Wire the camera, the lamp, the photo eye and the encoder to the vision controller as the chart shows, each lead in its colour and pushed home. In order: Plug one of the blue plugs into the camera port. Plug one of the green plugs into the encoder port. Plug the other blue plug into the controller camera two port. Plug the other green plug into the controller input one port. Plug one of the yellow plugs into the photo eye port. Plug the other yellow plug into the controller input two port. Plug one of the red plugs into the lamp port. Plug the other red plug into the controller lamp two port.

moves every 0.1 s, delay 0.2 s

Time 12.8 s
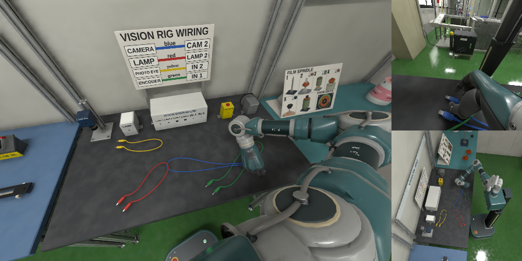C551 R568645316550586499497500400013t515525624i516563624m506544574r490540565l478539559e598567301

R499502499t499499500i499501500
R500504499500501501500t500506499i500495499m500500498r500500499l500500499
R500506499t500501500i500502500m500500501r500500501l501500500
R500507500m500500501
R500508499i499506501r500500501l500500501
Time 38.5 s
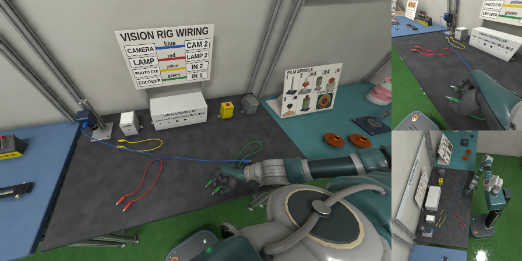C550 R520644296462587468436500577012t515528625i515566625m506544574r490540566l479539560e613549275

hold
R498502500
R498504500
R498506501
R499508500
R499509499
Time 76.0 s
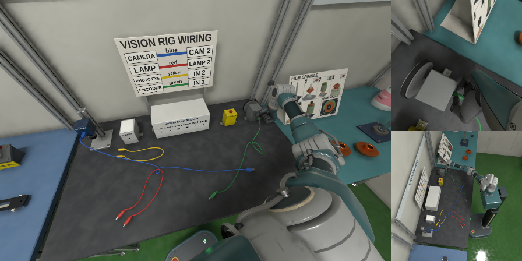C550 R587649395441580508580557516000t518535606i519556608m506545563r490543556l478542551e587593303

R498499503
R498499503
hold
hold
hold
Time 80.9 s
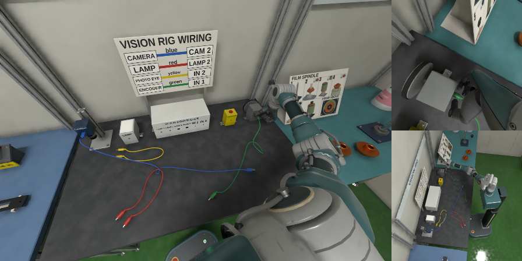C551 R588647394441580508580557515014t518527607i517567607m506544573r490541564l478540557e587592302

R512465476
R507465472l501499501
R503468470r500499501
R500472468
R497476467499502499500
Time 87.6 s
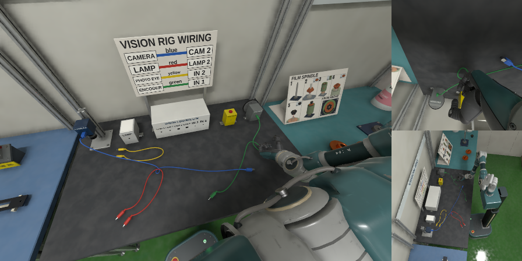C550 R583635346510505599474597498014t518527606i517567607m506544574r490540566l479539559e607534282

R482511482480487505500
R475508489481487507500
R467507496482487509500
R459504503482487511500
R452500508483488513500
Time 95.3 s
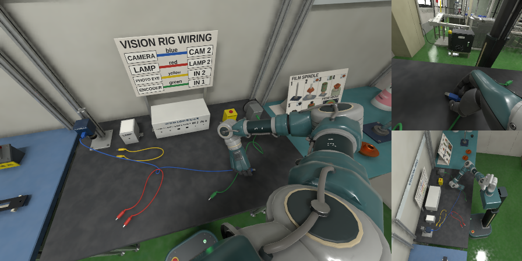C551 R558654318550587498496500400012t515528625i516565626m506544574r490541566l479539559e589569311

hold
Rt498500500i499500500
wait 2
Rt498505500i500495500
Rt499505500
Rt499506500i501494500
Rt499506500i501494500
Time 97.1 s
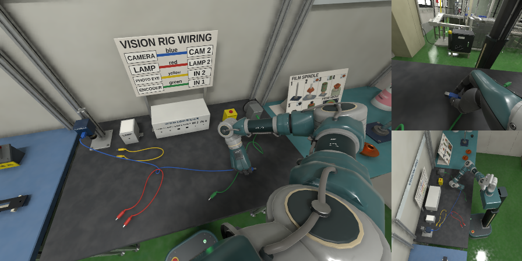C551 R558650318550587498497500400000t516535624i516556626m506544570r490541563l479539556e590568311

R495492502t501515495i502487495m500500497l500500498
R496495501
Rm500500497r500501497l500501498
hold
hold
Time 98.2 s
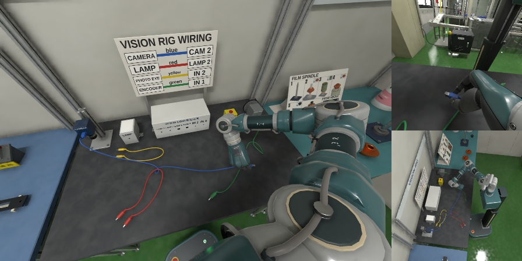C551 R555646320549587499497500400001t516535625i516556625m507545563r490542557l478541551e590567311

R486489504507490510500
R486490504507490511500
R486490504507490511500
R485491505507490510500
R486492505507490510500
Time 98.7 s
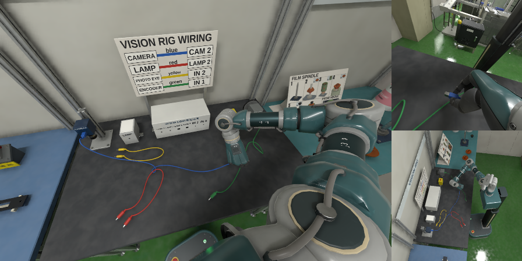C551 R549641323533593516512513402001t516535625i516556625m507545563r490543556l478541551e593564309

R486494505507490510500
R486496505508490511500
R486497505508490511500
R487497505507490510500
R487497505507490510500
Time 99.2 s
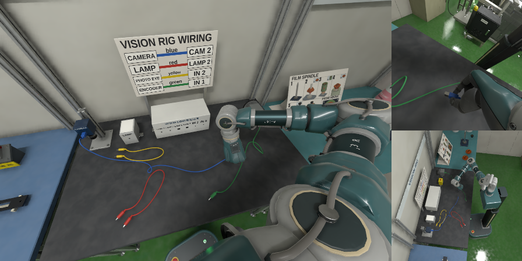C551 R540638327511594533526529408001t516535625i516556625m507545563r490543556l478541551e596562306

R487498505507490510500
R486499504507490511500
R486500503508490511500
R486500503508490511500
R486499504507490510500
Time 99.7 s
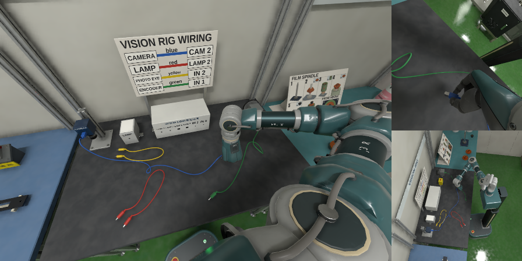C551 R532637331486589544535546418001t516535625i516556625m507545563r490543556l478541551e599560302

R486499504507490510500
R485499504507490510500
R485499504507490511500
R486500505508490511500
R486501505508490510500
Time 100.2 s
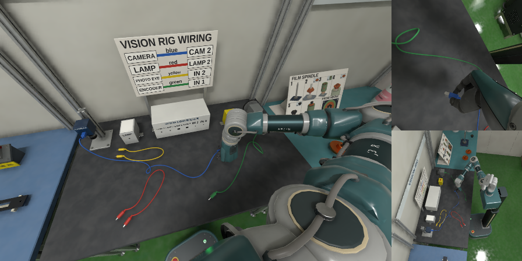C551 R524637334462577551538563432001t516535625i516556625m507545563r490543556l478541551e601559299

R486500506507490510500
R486500507507490511500t502514495
R486501507507490511500
R485501507508490510500t503516495i503485495
R485501509508490510500t502514495i502487495
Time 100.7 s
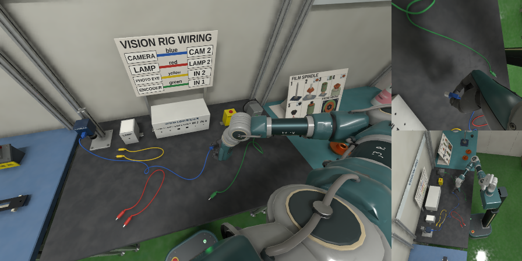C551 R516636338439561551535578448001t516535625i516556625m507545563r490543556l478541551e603558296

R486502511507490511500
R485502512507490511500t502515495i502484494
R484502512507490510500t502518494i503482493
R483504513507490510500t502516495i503484494
R483506516508490510500t501513496i502486495
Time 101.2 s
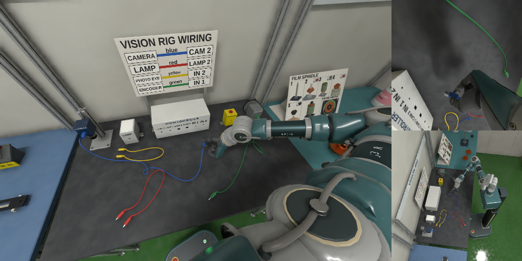C551 R508637343421541545527590466001t517535624i516557626m507545563r490543556l478541551e603559297

R482508519508490511500e488508515
R480510520507490511500
R479511523508490510500t501517494i503483493
R480512522508490509500t502520493i504480492
R484508518506492508500t501516494i503483493
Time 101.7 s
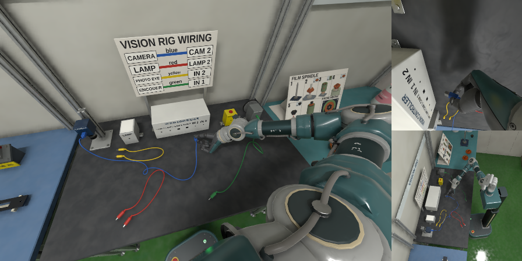C551 R498640353408519533514597482001t517535625i516557626m507545563r490543556l478541551e597563303

R489505511504495506500t501514495i501485494r500501499l500501500
R494501504503497503500t502513496
R497500500t503513496i501486494
hold
Ri502487495
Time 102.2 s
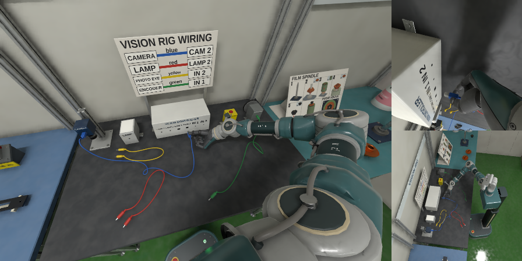C551 R491644361403505523504600492001t516535624i517557626m507545563r490543556l478542551e592572308

hold
hold
R499499499501501500500
R499500500503501499500
R499501502504502499500
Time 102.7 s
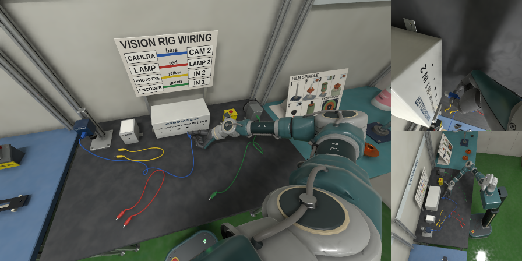C551 R491644361403505523504600492001t518535625i517556625m507545563r490543556l478542551e591572308

R498502503505502499500
R498502504506502499500
R497501505506502499500
R497501506504502499500
R496501507
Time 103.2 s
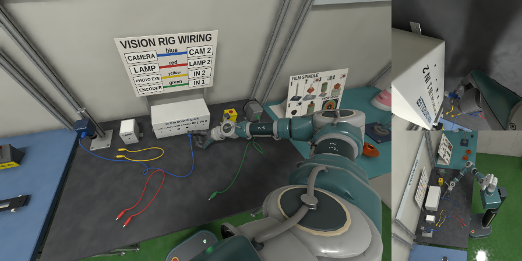C551 R491645363404505526505600499001t518535625i517556625m507545563r490543556l478542551e591572309

R497500506
R498500504
R499499502
hold
hold
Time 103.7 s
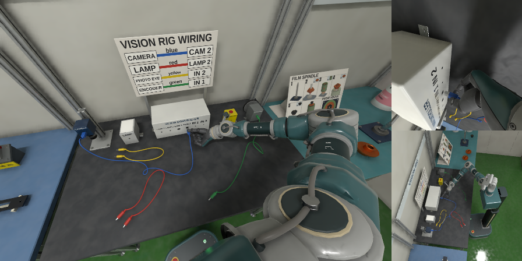C551 R490646367404505528506600503001t518535625i517556625m507545563r490543556l478542551e589573310

hold
hold
R498499498501500502500
R497499499501499504500
R498500500
R499499501
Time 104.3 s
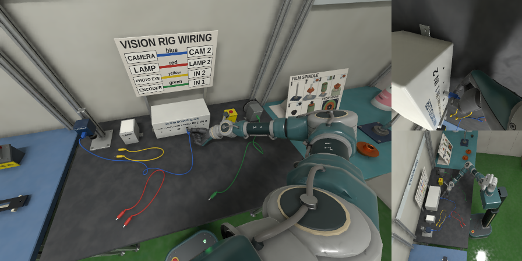C551 R489646367404503528504600503001t518535625i517556625m507545563r490543556l478542551e589574310

R499498501
R499499500500500501500
R499499501
R499499501
R498498503
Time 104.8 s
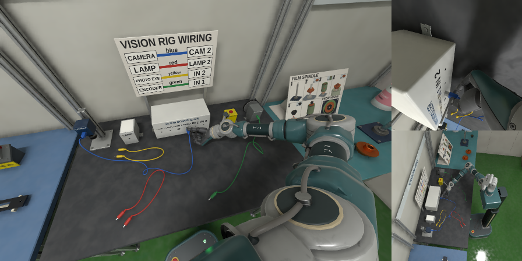C551 R489646368404500527501600503001t518535625i517556625m507545563r490543556l478542551e589577309

R498499503
R498499503t501516495i502485494
R498498503t502519494i503482493
R498498504t503521492i504479491
R498498504t503524490i504477489
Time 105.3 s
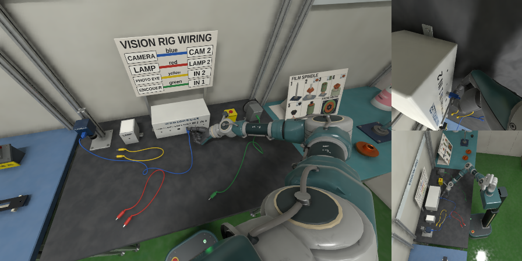C551 R489646370404500527501600503001t517535625i516556625m507545563r490543556l478542551e588578310

R498498504t504526489i505473487
R497498505t505528487i506471485
R497497506
R497497506501501500500
R497497506
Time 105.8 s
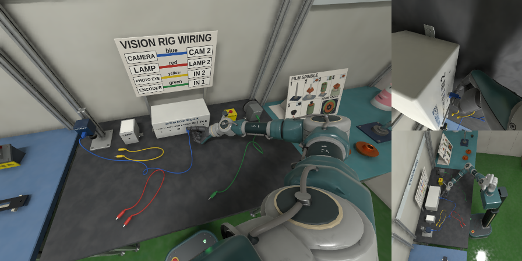C550 R488646371404500526501600503000t516536624i516556625m507545563r490543556l478542551e587578310

R497497506
hold
R497497506
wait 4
R497496507
hold
R497495507
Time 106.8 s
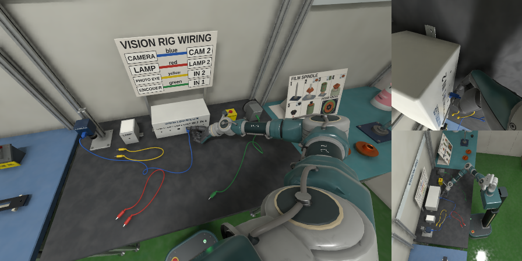C550 R488646372404501526502600503000t515536624i516557625m507545563r490543556l478542551e587578311

R497495505
R497495505
hold
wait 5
Rt506527488
hold
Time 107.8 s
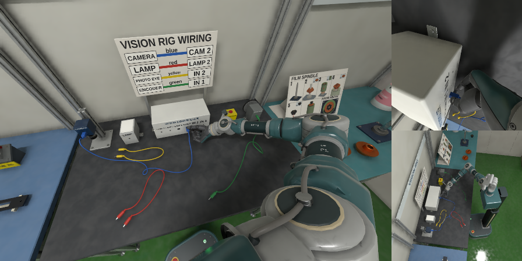C550 R488645372404501526502600503000t516537624i516557625m507545563r490543556l478542551e587578311

hold
R498496503
R498497501
R499498500
R499498498
R499498497
R499498497
R499498497t504524490i505474488
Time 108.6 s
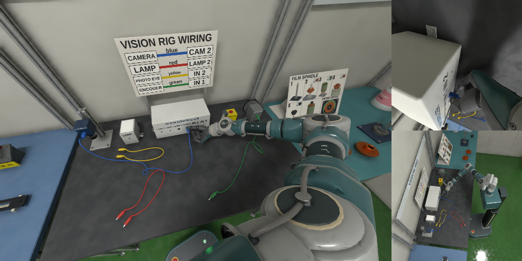C551 R488645371404500527501600504000t518536624i516557625m507545563r490543556l478542551e587578310

Rt503516494i503482492m500500499
Rt502513496i503484494
Rt502516494i503481492
Rt502519493i504478491
Rt503523491i505476489
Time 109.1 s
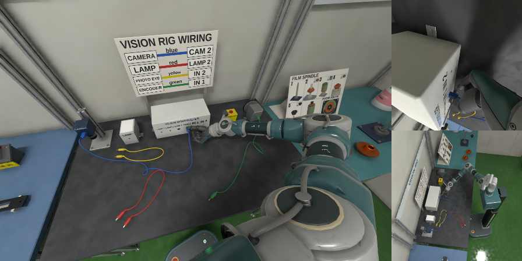C551 R489645371404500527501600504000t518536624i516557625m507545562r490543556l478542551e588578310

Rt503525490i506473487m500500501
Rt503528488i506471485
Rt502521492i504477490
Rt500507498i501492497m500500499
Rt500499500i499500500m500500499
Rt500498500i499501500
Rt500498500i500501500
Rt500498500i500502500
Rt499495500i499505499m500500502r500499501l500499501
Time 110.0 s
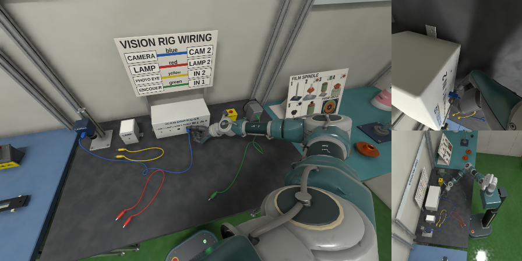C551 R488645371404500527501600504003t519534625i516559626m507545562r490543556l478542551e588578310

Rt498496500i499506499m500497504r500499502l501497503
Rt497497500m500500505r500498506l500499503
Ri500502500m499499508r500499504l501498506
R501499499r500498506
R510498500i500499500m500501504r500499505l500500502
R521496501m500500502l500500502
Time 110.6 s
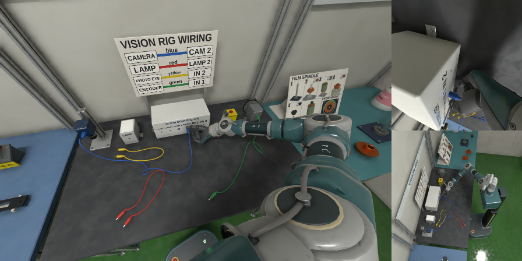C551 R488645371404500527501600504010t516529625i515566625m507544568r490541560l478540554e588578310

R529493495m500500502r500500502
R531489485m500500502r500500501l501499502
R529485474m500500502
R526483468l500500501
R522485464
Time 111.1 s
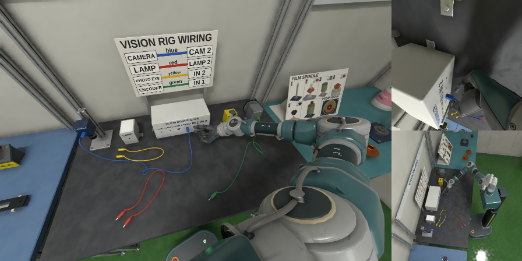C551 R499643369404500527501600504010t515529625i515565625m506543573r490540565l479539559e594574304

R518489462
R516491459
R515492460
R512494467
R507496478
